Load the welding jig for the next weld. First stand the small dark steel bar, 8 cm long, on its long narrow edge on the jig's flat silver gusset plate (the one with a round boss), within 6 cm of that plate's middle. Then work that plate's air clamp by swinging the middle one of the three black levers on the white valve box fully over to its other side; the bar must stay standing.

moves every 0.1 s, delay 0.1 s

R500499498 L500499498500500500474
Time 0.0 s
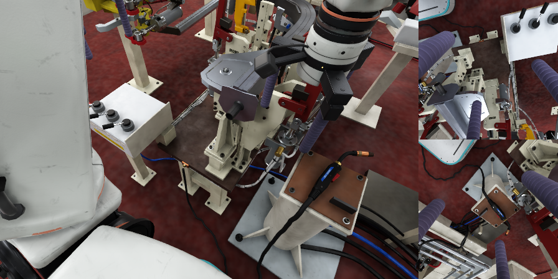C553 R543575315500600500418500557116e608510241 L439568371500600500418500558116e482484284

R506500495500502500500 L506503497
R516501489500505500500 L516510496500499500500
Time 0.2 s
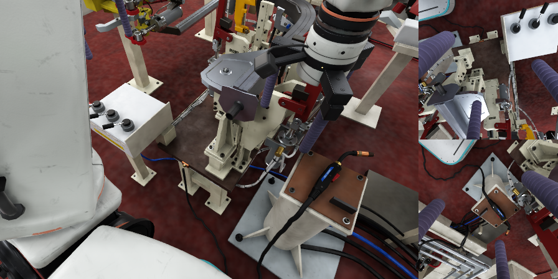C553 R544575314500600500419500558116e609510240 L440569371500600500418500558107e483484284

R528502481500508500500 L529517494500497500500
R538503474500511500500 L539523492501496500500
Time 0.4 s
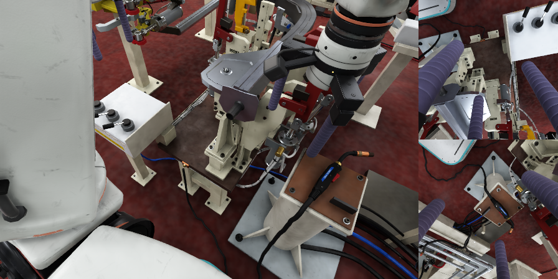C553 R550575311500600500422500563116e614511235 L446573370500600500417500556090e487485283

R543504471500513500500 L543527491500496500500e519506492
R544504470500514500500 L544528490500496500500e505500490
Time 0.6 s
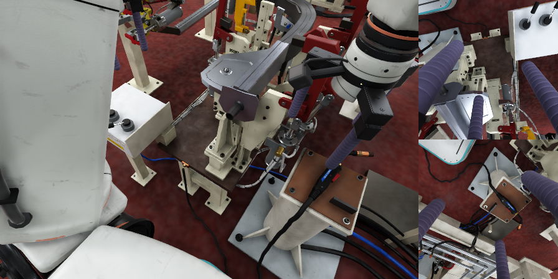C553 R559577305500600500429500570116e619512227 L455579368500600500415500553090e491487281

R543504471500514500500 L543528490500496500500e499498489
R542504471500513499500 L543527488500496499500e496497490
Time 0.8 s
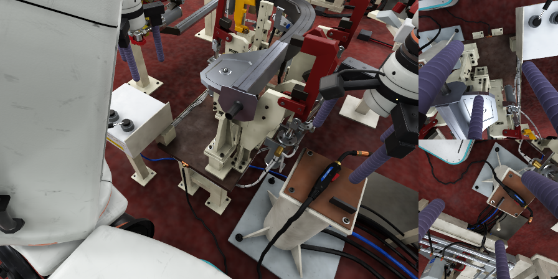C553 R568578299499600501437499578116e625515218 L465585366499600500414499550090e490486278

R543504470499513499500 L544526487500496499500e495497492
R543504471499514500500 L544525486501497499500e495497494
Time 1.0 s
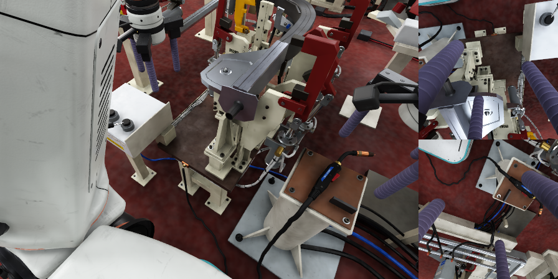C553 R578579292500600501445499584116e629518208 L475591364499600499412500548090e490485276

R544505471499514500500 L544525484501497499500e498499496
R544504471499513499500 L544524483500496499500e496498499
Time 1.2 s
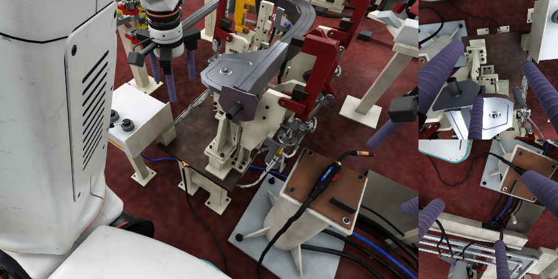C553 R587580286499600500454499589116e632522198 L485597360499600500411499546090e489485275

R543504471500513499500 L544523481500496499500e491497503
R542504471500514499500 L543522480500496499500e492497505
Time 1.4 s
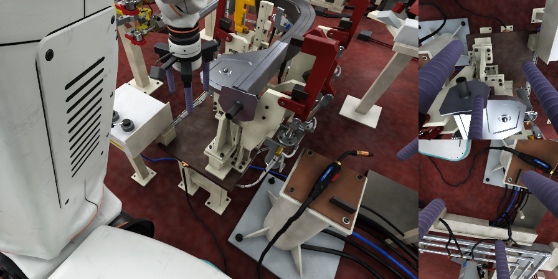C553 R597581280499600501463499593116e634526189 L494603356499600500410499543090e488485275

R543503471499514499500 L542522478500496499500e497499506
R543504472499513499500 L542521477500496499500e497500508
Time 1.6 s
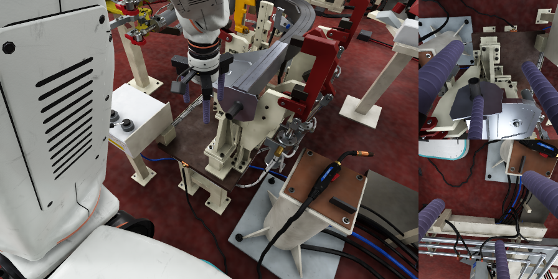C553 R606582273499600501474499596116e636531180 L504608352499600500408499540090e487484275

R543504472499513499500 L542520477500496499500e496500511
R542503472499514499500 L542519475500496499500e497501514
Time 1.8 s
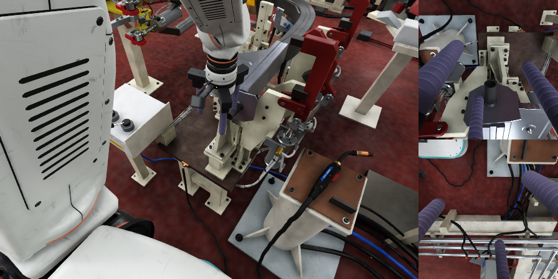C553 R616584267499600501483499599116e636537172 L513612347499600500407499537090e487484277

R535502477499511499500 L542518475500496499500e500503516
R526502483499508498500 L542518475500496499500e505505517
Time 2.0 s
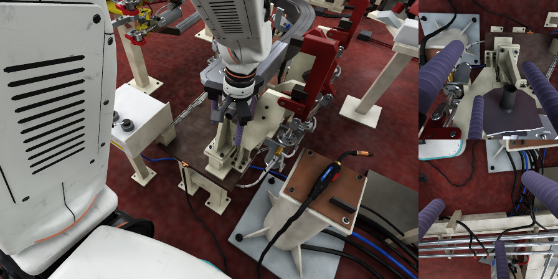C553 R624585262498600501492499600116e636542166 L523617341499600500406499534090e487485280

R514500491499505498500 L542519476500496499500e509507519
R504499497499502499500 L542520477500496499500e513509521
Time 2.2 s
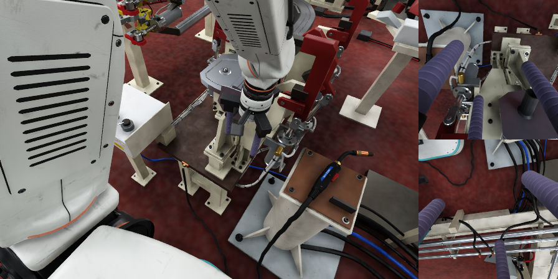C553 R628585260499600501496499600116e635544164 L532621336499600501405499531090e489486283

R500498500 L543521479499496499500e517513522
L543521480499497499500e521516522
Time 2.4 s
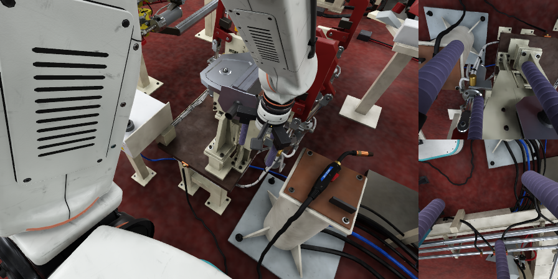C553 R628585260499600500497500600116e636544164 L542626331499600500404499528090e493489287

L544522481500497499500e523518522
L544522483500496499500e525521523
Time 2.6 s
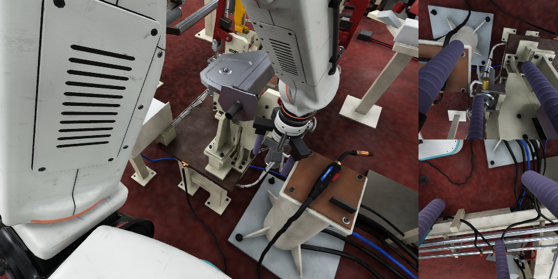C553 R628585260500600500497500600116e635544164 L552630327499600500403499526090e498493292

L544523484500496499500e526524523
L544523486500496499500e529527517
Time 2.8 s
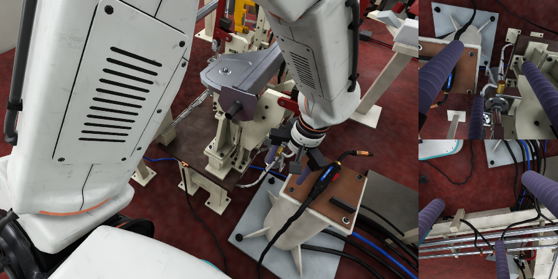C553 R628585260500600500497500600116e635544164 L562636323499600500403499522090e503498296

L544524488500496499500e530530516
L545524489500496499500e529534519
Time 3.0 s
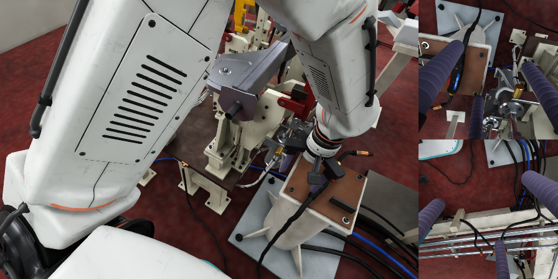C553 R628585260500600500497500600116e635544164 L572641320499600500402499519090e510504299

L545525491501496499500e527537521
L544526492501496499500e526541521
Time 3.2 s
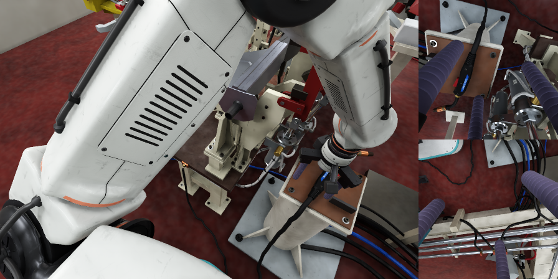C553 R628585260500600500497500600116e635544164 L583647318499600500401499516090e516512304

L544526493500496499500e525545520
L545526494500497499500e525549518
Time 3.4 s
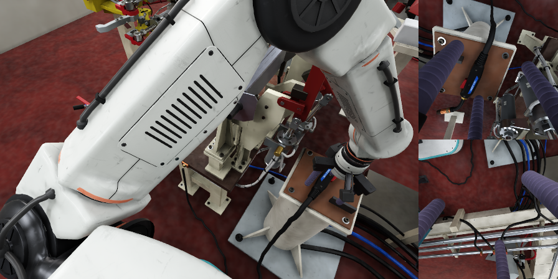C553 R628585260500600500497500600116e635544164 L593653316499600500401499513090e521521308

L544525495501497499500e523552515
L542525495501496499500e522555511
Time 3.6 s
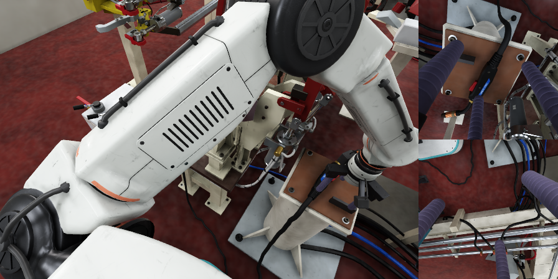C553 R628585260500600500497500600116e635544164 L603658314499600500401499511090e526532311

L536522496501497499500e519549503
L527516497501498499500e514539500
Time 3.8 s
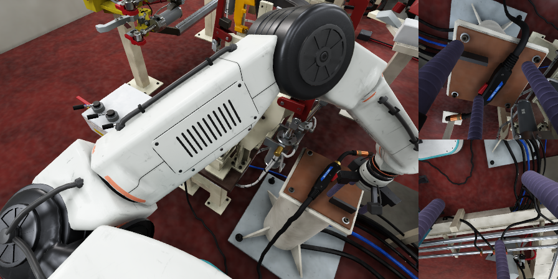C553 R628585260500600500497500600116e635544164 L611663313499600500400499508090e530543312

L515509498e508526500
L505503500
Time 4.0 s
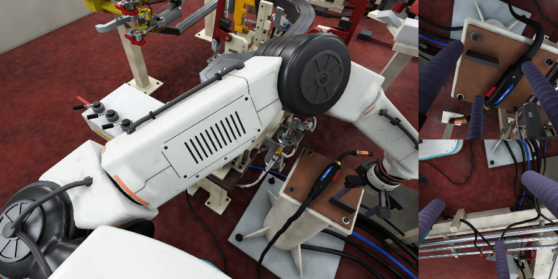C553 R628585260500600500497500600116e635544164 L615666312499600500400499507090e532549312

L499500501500500499500
hold
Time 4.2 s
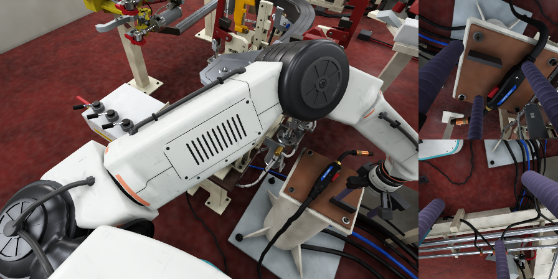C553 R628585260500600500497500600116e635544164 L616666313500600500400500507090e532549312

hold
hold
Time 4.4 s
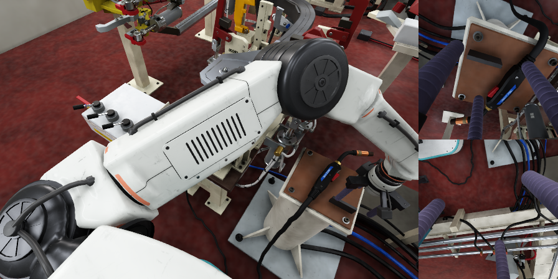C553 R628585260500600500497500600116e635544164 L616666313500600500400500507090e532549313

hold
R498498499 L498498501
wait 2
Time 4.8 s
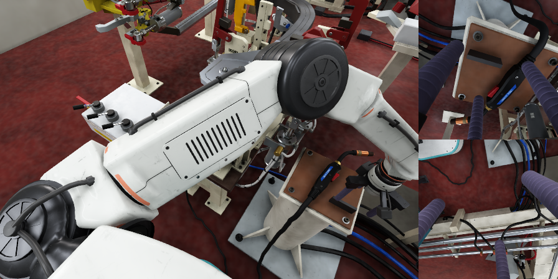C553 R628584259500600500497500600116e635544164 L615666313500600500400500507090e532549313

hold
L501507502500500500460e502515504
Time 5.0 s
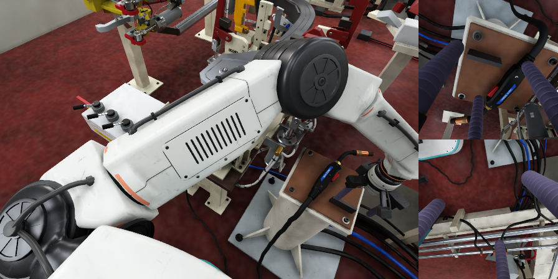C553 R628584259500600500497500600116e635544164 L615666313500600500400500507090e532549313

L503517505500501500460e501527508
L504525507500502500460e502539510
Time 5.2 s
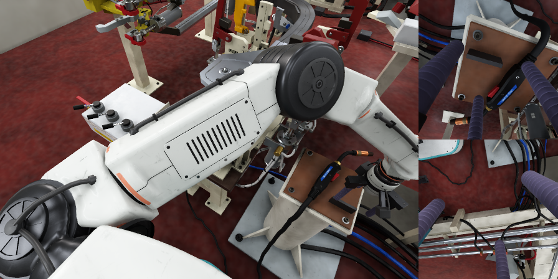C553 R628585259500600500497500600116e635544164 L616670314500600500400500507085e532554315

L504529507500502500460e501544509
L503528505500501499482e501538505
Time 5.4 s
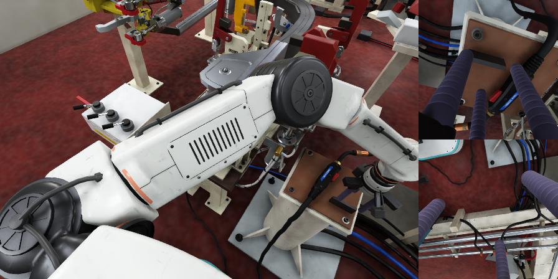C553 R628585259500600500497500600116e635544164 L618676316499600500400499509050e532563317

L501525502501501499500e503530499
L499523500e503525496
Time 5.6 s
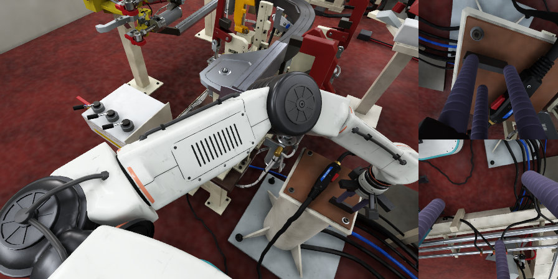C553 R628585259500600500497500600116e635544164 L618682316500600500400500510042e532570317

L499522499e501525497
L499519501e501525498
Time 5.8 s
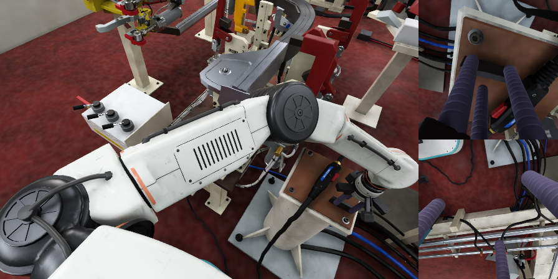C553 R628585259500600500497500600116e635544164 L618687317500600500401500510042e533574317

L498516500e500521498
L499508500e500511497
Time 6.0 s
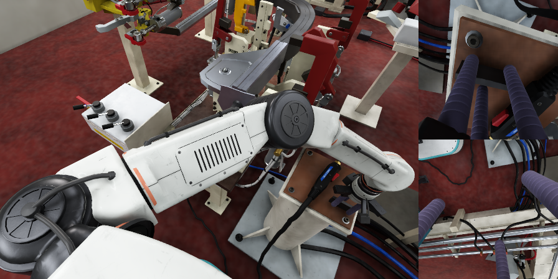C553 R628585259500600500497500600116e635544164 L618691316500600500401500510042e532578316

L499501500
hold
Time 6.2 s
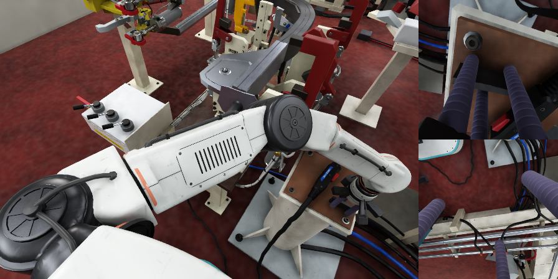C553 R628585259500600500497500600116e635544164 L618692317500600500400500510042e532579316

L499499499500500500460
L499499500500500500460
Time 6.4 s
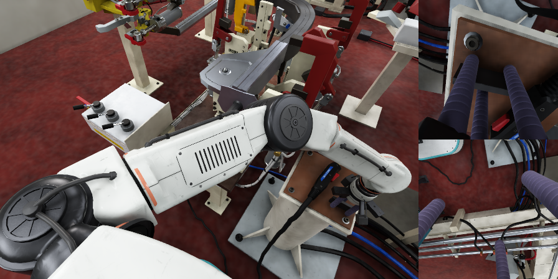C553 R628585259500600500497500600116e635544164 L618692317500600500400500510042e533579316

L498499499500500500460
L498498499500500500463
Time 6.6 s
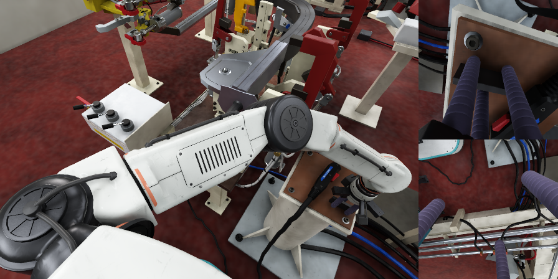C553 R628585259500600500497500600116e635544164 L618692317500600500400500510019e533579316

hold
L499498500
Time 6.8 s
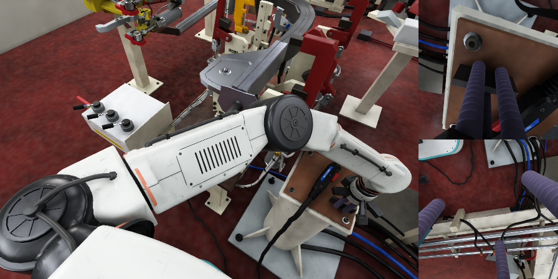C553 R628585259500600500497500600116e635544164 L618692316500600500400500510018e533579316

L499497500
L498490500
L497480499
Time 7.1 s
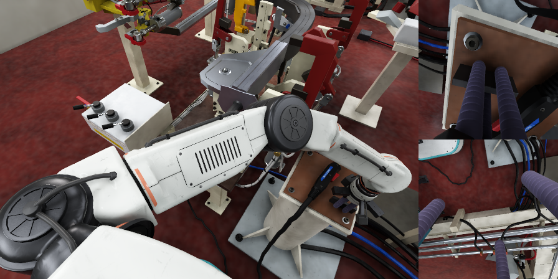C553 R628585259500600500497500600116e635544164 L618691316499600500401499510018e532577316

L493469500
L488463500
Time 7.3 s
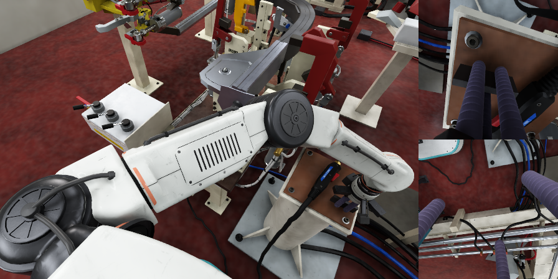C553 R628585259500600500497500600116e635544164 L617687316500600500401500510018e531571318

L486466499e489472513
L487475499
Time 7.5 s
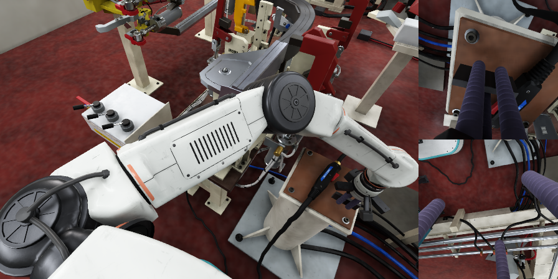C553 R628585259500600500497500600116e635544164 L615679316500600501401500510018e529563322

L492487499
hold
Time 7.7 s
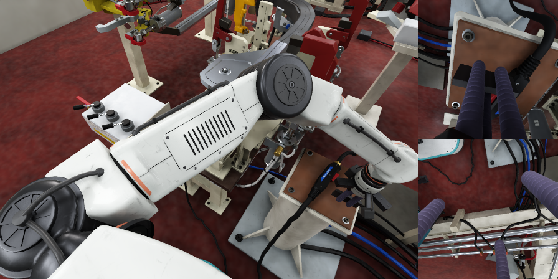C553 R628585259500600500497500600116e635544164 L613674316500600501401500510018e528561323

hold
L499498500
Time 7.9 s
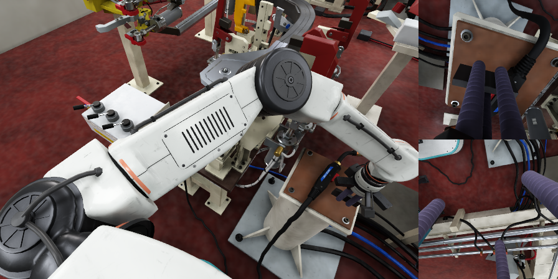C553 R628585259500600500497500600116e635544164 L613674316500600500401500510018e528561323

L497496500
L490488500
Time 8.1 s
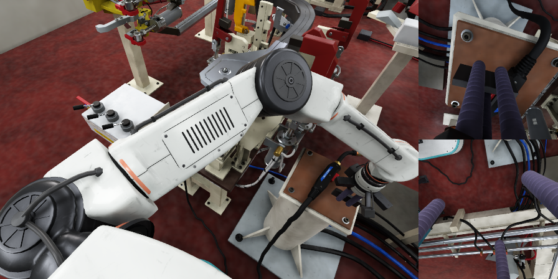C553 R628585259500600500497500600116e635544164 L612674316499600500401499510018e527560323

L482479501
L473469502e480470515
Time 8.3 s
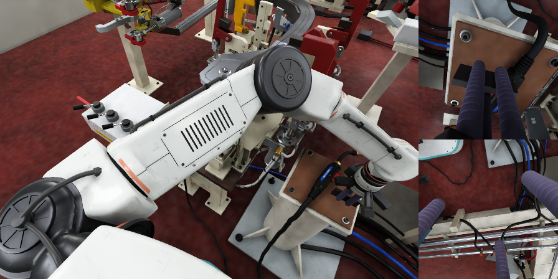C553 R628585259500600500497500600116e635544164 L610672316500600501400500510018e525555325

L466462502e473464517
L463459502e470462515
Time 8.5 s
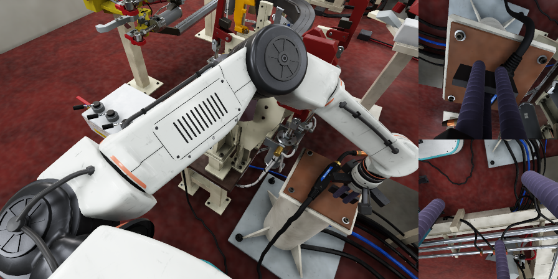C553 R628585259500600500497500600116e635544164 L604665317500600501400500510018e518546329

L462458502
L462458502
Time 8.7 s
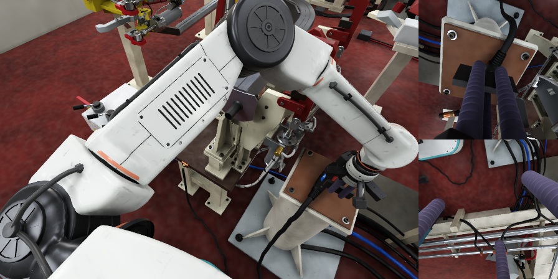C553 R628585259500600500497500600116e635544164 L596656317501600501401501510018e511537331

L462458502e465467509
L461460503e462471509
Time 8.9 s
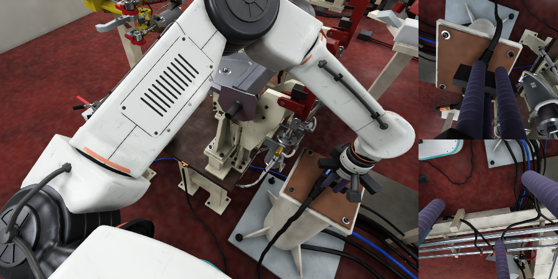C553 R628585259500600500497500600116e635544164 L588647318501600501400501510018e503528333

L460460505e460473507
L459461507e458475506
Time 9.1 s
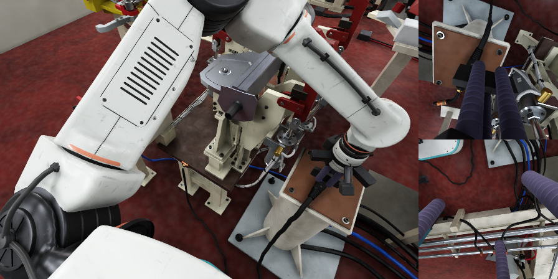C553 R628585259500600500497500600116e635544164 L580638319501600501401501510018e494522335

L459463510e456478505
L458466513e454482504
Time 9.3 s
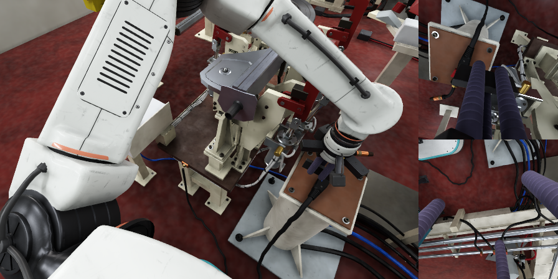C553 R628585259500600500497500600116e635544164 L571630321501600501401501510018e484517336

L456468514e452485503
L456469517e451489503
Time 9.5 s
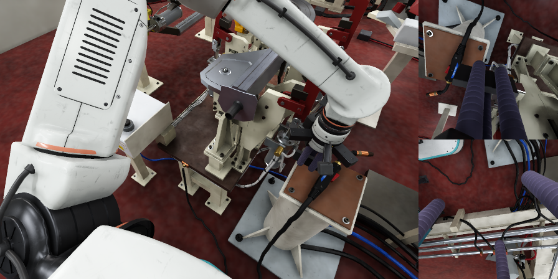C553 R628585259500600500497500600116e635544164 L562623324501600501400501510018e472513337

L455471519500499501500e450493502
L455475522e449497501
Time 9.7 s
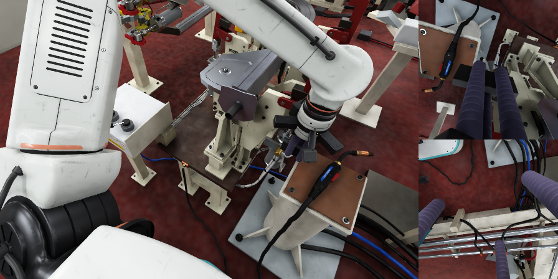C553 R628585259500600500497500600116e635544164 L553617327501600500400501510018e461511337

L455477524e450500500
L454479526e451504499
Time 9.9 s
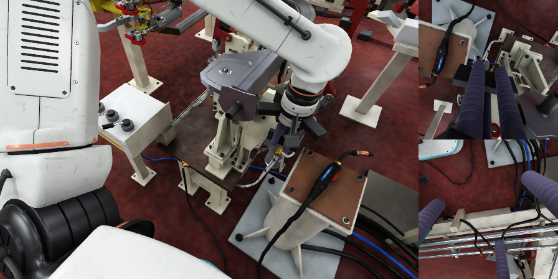C553 R628584259500600500497500600116e635544164 L544611332501600501400501509018e449511337

L455482528e452508499
L455484529e454511497
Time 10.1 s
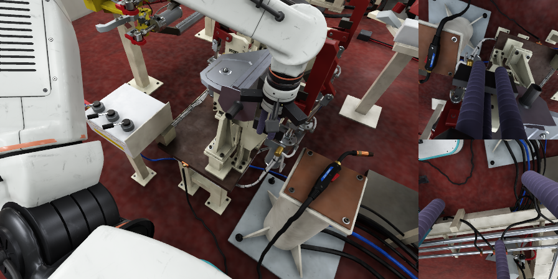C553 R628585259500600500497500600116e636544164 L534607338501600500400501509018e437513337

L455485531e456513496
L457485533e460515496
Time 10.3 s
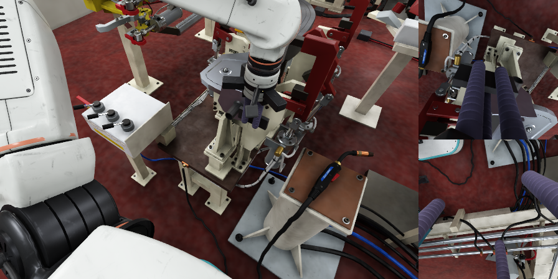C553 R628585259500600500497500600116e636544164 L525604345501600500400501509018e427516336

L461486537500500501500e467515496
L467488542e477514499
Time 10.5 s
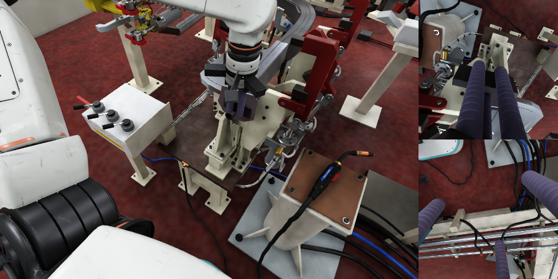C553 R628585259500600500497500600116e636544164 L516601352501600500400501509018e419520335

L474490547e488512502
L484492551e501508506
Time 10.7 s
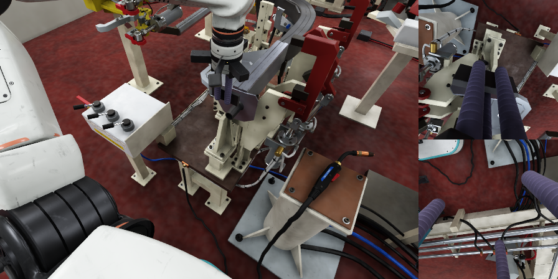C553 R628585259500600500497500600116e636544164 L510599362501600500400501509018e415523335

L493494553
L502496553
